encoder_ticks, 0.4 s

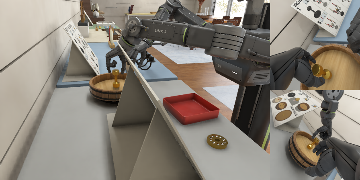R joints -46 138 44 116 60 -18 63, 549 -89 107, 27 21 -94, 74 58 34, 44, tips 13 11 105, 18 67 106, 4 67 105, -11 68 102, -23 70 92. L joints 104 14 -97 64 91 -58 21, 656 -7 112, 0 1 -100, -85 52 0, 28, tips 13 -11 104, 13 -67 105, 5 -36 62, -8 -34 56, -18 -32 50. Torso joints 536. Base. Camera 758 753 366, -22 -89 -41, -97 23 1
1523,3619,2548,3364,2727,1842,2764,44,13,11,105,18,67,106,4,67,105,-11,68,102,-23,70,92,3236,2206,942,2773,3084,1386,2291,28,13,-11,104,13,-67,105,5,-36,62,-8,-34,56,-18,-32,50,536,0,0,2048

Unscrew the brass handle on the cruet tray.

1523,3619,2548,3364,2727,1842,2764,44,12,11,105,18,68,105,4,68,105,-10,67,102,-23,70,92,3170,2191,1056,2655,3218,1336,1878,28,13,-10,104,13,-67,105,5,-36,62,-8,-34,55,-17,-32,49,536,0,0,2048
